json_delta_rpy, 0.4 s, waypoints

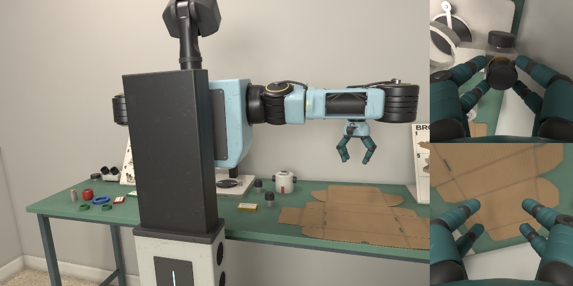R 378 -461 960, 0 0 -100, 34 94 0, 50, tips 19 -33 131, 19 33 131, -19 33 131, -19 -32 131. L 583 52 973, 11 0 -99, 99 12 11, 33, tips 19 25 131, 19 -25 131, -19 -23 131, -19 23 131. Base. Camera -751 -346 1262, 92 33 -20, 32 -94 -7

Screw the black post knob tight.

{"right": {"position": {"x": 0.2, "y": -0.2, "z": -0.2}, "thumb": {"thumb_x": 0.0, "thumb_y": -0.4, "thumb_z": 0.0}, "index": {"index_x": 0.0, "index_y": -0.1, "index_z": 0.0}, "middle": {"middle_x": 0.0, "middle_y": -0.3, "middle_z": 0.0}, "ring": {"ring_x": 0.0, "ring_y": -1.0, "ring_z": 0.0}}, "left": {"position": {"x": 0.2, "y": 0.3, "z": 0.6}, "rotation": {"roll": -5.2, "pitch": 1.8, "yaw": 49.0}, "grip": 0.31, "thumb": {"thumb_x": -1.0, "thumb_y": 1.0, "thumb_z": 0.0}, "index": {"index_x": 0.0, "index_y": -0.4, "index_z": -0.1}, "middle": {"middle_x": 0.0, "middle_y": -3.0, "middle_z": 0.0}, "ring": {"ring_x": 0.0, "ring_y": 3.7, "ring_z": -0.4}}}
